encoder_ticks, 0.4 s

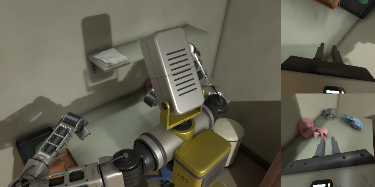R joints 116 28 -143 121 -117 103 147, 421 -322 111, 36 -82 -44, -87 -47 17, 20. L joints 84 69 -83 127 73 -61 -25, 444 194 140, 49 -32 -81, 87 13 47, 26. Torso joints 323. Base. Camera -303 468 917, 61 -52 -60, -65 -76 0
3363,2361,421,3430,714,3219,3723,20,3005,2835,1108,3497,2882,1356,1761,26,323,0,0,2048

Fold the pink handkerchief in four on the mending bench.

3220,2436,496,3273,643,3214,3755,20,3004,2835,1108,3497,2882,1356,1761,26,323,0,0,2048
